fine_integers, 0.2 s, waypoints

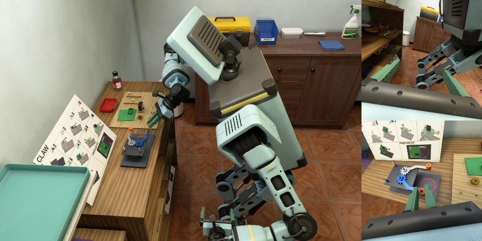R 467 -50 971, 70 23 -67, 31 -95 0, 16. L 166 287 753, -8 -96 -27, -100 8 1, 110. Base. Camera 260 990 1839, 5 -77 -63, -100 -2 -4
46726,-4990,97092,-27269,-4397,-12021,1580,16588,28714,75266,13419,-14453,10017,11000,0,0,0

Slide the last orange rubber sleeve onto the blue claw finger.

47623,-4565,96813,-27256,-4409,-12013,760,16571,28711,75259,13419,-14453,10018,11000,4,1,0
